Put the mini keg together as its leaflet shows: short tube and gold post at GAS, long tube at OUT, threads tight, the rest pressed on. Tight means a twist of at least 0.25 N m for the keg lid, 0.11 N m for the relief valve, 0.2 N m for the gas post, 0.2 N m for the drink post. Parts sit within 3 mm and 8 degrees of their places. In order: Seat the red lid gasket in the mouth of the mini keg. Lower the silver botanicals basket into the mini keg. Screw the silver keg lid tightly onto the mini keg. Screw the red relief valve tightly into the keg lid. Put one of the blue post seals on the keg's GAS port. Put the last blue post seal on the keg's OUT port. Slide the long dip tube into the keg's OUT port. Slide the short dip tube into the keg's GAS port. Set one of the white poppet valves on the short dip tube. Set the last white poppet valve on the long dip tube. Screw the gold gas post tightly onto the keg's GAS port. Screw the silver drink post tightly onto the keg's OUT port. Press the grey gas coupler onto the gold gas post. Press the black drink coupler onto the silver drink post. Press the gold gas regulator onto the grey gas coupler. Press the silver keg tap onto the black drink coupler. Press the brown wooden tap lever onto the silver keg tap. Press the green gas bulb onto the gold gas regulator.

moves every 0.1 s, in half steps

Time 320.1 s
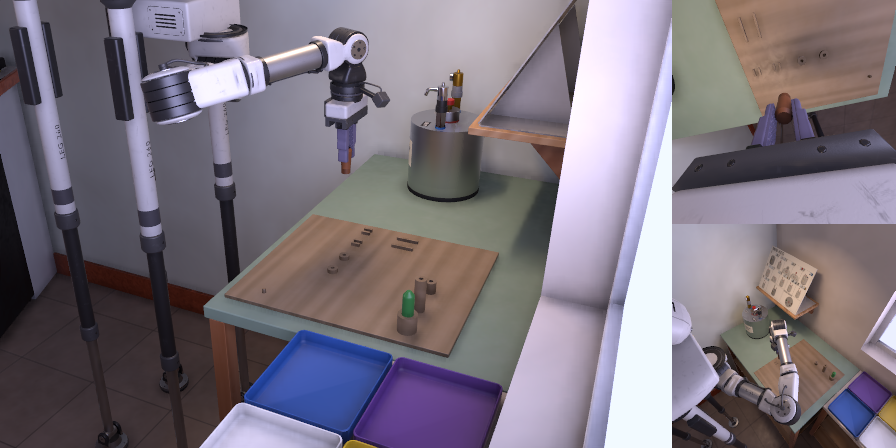C527 R504628583500600499458499409022e427582535

R563438575
R565440576
R565442576
R567444577
R567446577501498498500e602466543
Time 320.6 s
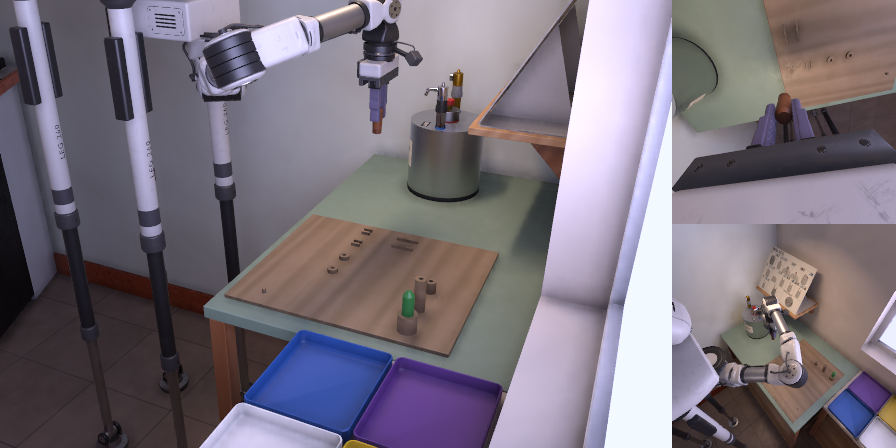C527 R522613602500600499458499409022e454568540

R568448580e604480546
R567452582e601480553
R569456582
R569458582
R568460584
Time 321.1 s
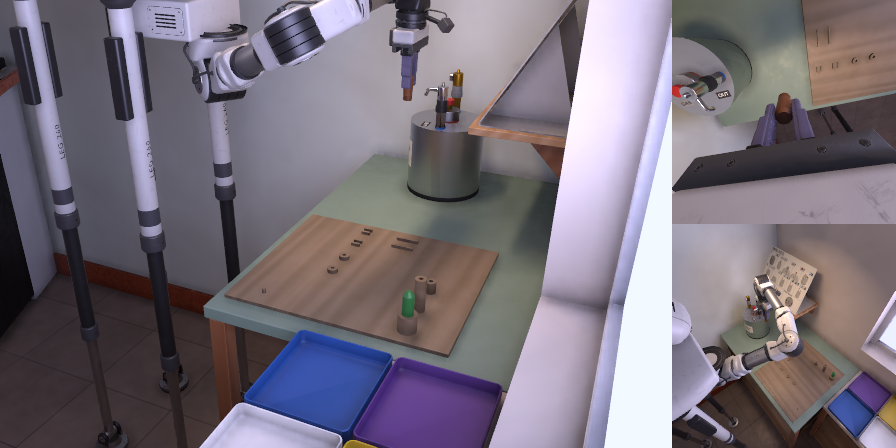C527 R540600623500600499459500409022e479560555

R570464585
R572466586
R572470586
R568474584
R557486570
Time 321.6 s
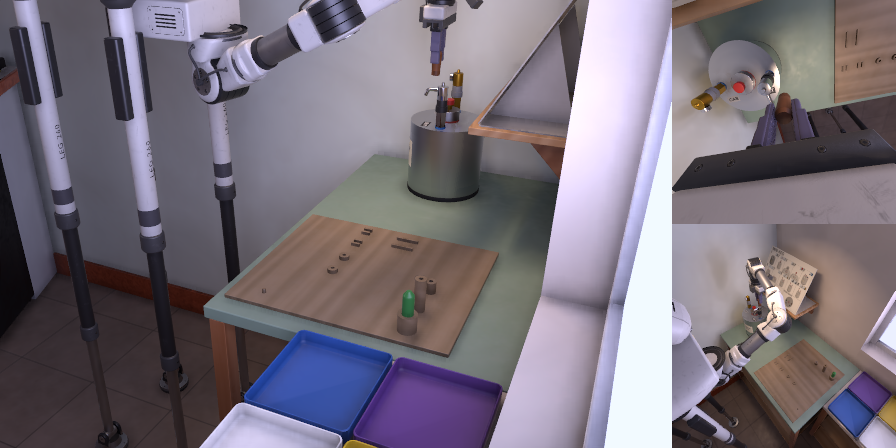C527 R558592645500600500459500409022e498555577

R544496552
R524502527
hold
hold
R501500498
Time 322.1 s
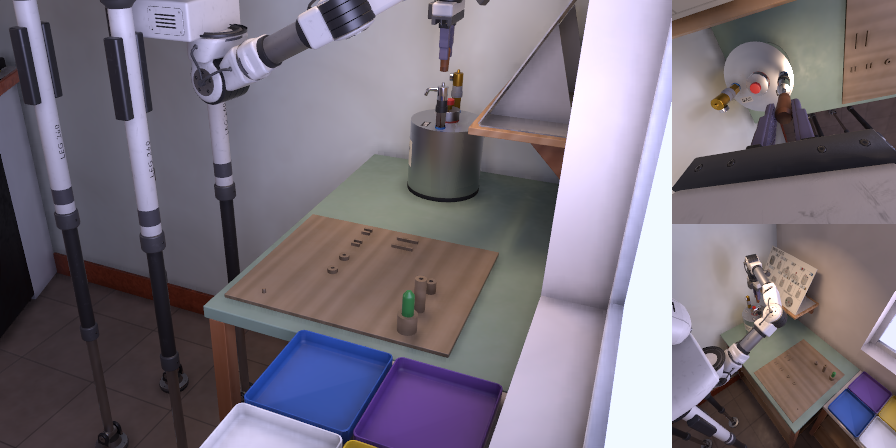C527 R562592650501600500459500409022e503555585

hold
R500502500
R500512500
R500524500
R500530500
